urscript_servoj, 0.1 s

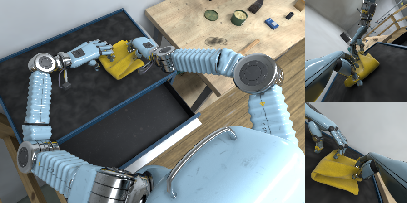R joints 112 10 -118 72 -132 17 -77, 577 256 1001, -4 15 -99, 79 62 6, 1, tips 17 84 124, 25 101 127, 6 102 127, -11 100 123, -28 103 107. L joints 10 55 16 86 101 -67 -55, 512 378 1003, 18 -16 -97, -72 65 -25, 55, tips 16 -53 128, 25 -125 127, 7 -125 127, -11 -125 122, -28 -128 106. Torso joints 441. Camera 64 152 1709, 41 -1 -91, 17 -98 9
servoj([1.9607, 0.1743, -2.0663, 1.2558, -2.3099, 0.2901, -1.3511]) # right
rq_move(253) # right
set_thumb([0.017, 0.084, 0.124]) # right
set_index([0.025, 0.101, 0.127]) # right
set_middle([0.006, 0.102, 0.127]) # right
set_ring([-0.011, 0.100, 0.123]) # right
set_little([-0.028, 0.103, 0.107]) # right
servoj([0.1748, 0.9673, 0.2790, 1.4993, 1.7673, -1.1707, -0.9551]) # left
rq_move(126) # left
set_thumb([0.016, -0.053, 0.128]) # left
set_index([0.025, -0.125, 0.127]) # left
set_middle([0.007, -0.125, 0.127]) # left
set_ring([-0.011, -0.125, 0.122]) # left
set_little([-0.028, -0.128, 0.106]) # left
set_torso([0.441])

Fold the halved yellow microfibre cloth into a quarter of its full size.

servoj([1.9499, 0.2148, -2.0309, 1.3226, -2.3627, 0.3318, -1.3341]) # right
rq_move(180) # right
set_thumb([0.017, 0.065, 0.127]) # right
set_index([0.025, 0.111, 0.127]) # right
set_middle([0.006, 0.111, 0.127]) # right
set_ring([-0.011, 0.111, 0.123]) # right
set_little([-0.027, 0.114, 0.107]) # right
servoj([0.1741, 0.9676, 0.2791, 1.5006, 1.7665, -1.1702, -0.9543]) # left
rq_move(125) # left
set_ring([-0.011, -0.126, 0.122]) # left
